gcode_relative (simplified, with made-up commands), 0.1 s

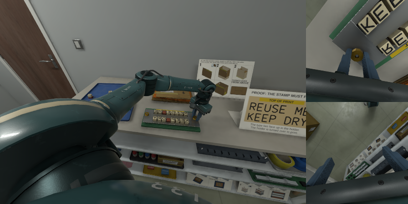R 306 -329 1148, 0 0 -100, 0 100 0, 110. L 584 177 916, 0 0 -100, 34 94 0, 25. Base. Head 44 38. Camera 91 60 1372, 57 55 -61, 70 -72 0

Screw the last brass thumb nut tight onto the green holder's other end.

T2 G91 G1 X0.0 Y0.0 Z0.0 A0.0 B0.0 C-0.2 S13.0
